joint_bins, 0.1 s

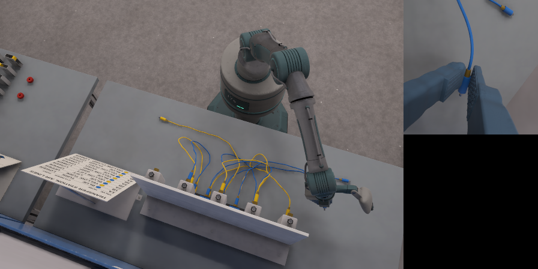R joints -49 40 67 19 66 13, 431 572 146, -15 28 -95, -46 83 32, 10. Torso joints 50. Base. Camera 866 412 1437, -27 -26 -93, -60 80 -5

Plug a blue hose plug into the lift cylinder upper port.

131 123 125 124 134 134 0 128 128 128 128
